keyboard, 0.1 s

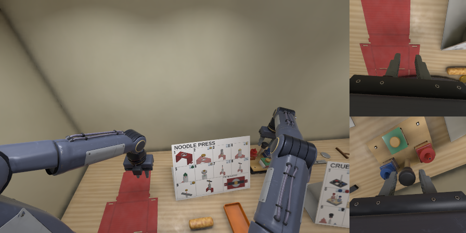R 547 592 510, 0 100 0, -96 0 27, 46. L -146 552 299, 0 100 0, 100 0 1, 30. Base. Camera 743, 0 60 80, 100 0 0

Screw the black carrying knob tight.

R> q11
